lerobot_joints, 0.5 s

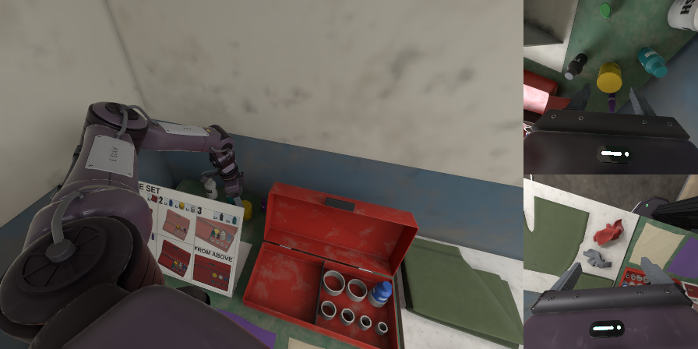R joints 15 130 -2 134 -70 37 89, 319 -351 412, 0 0 -100, -71 71 0, 110. L joints 88 69 -123 70 -46 17 57, 481 513 107, 15 -14 -98, 65 76 -1, 72. Torso joints 853. Base. Head 43 43. Camera 115 58 769, 53 50 -68, 68 -73 0
{"right_j1.pos": 15.0, "right_j2.pos": 130.2, "right_j3.pos": -2.2, "right_j4.pos": 133.8, "right_j5.pos": -70.2, "right_j6.pos": 37.5, "right_j7.pos": 89.3, "right_grip.pos": 100, "left_j1.pos": 87.8, "left_j2.pos": 69.2, "left_j3.pos": -123.1, "left_j4.pos": 70.4, "left_j5.pos": -46.2, "left_j6.pos": 17.3, "left_j7.pos": 56.7, "left_grip.pos": 65, "t1.pos": 852.8, "forward.pos": 0.0, "left.pos": 0.0, "turn_left.pos": 0.0, "pan.pos": 42.9, "tilt.pos": 43.0}

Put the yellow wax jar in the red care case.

{"right_j1.pos": 15.2, "right_j2.pos": 130.1, "right_j3.pos": -2.3, "right_j4.pos": 134.0, "right_j5.pos": -70.2, "right_j6.pos": 37.5, "right_j7.pos": 89.3, "right_grip.pos": 100, "left_j1.pos": 76.7, "left_j2.pos": 61.8, "left_j3.pos": -121.7, "left_j4.pos": 62.1, "left_j5.pos": -37.0, "left_j6.pos": 19.2, "left_j7.pos": 60.0, "left_grip.pos": 65, "t1.pos": 852.8, "forward.pos": 0.0, "left.pos": 0.0, "turn_left.pos": 0.0, "pan.pos": 42.9, "tilt.pos": 43.1}
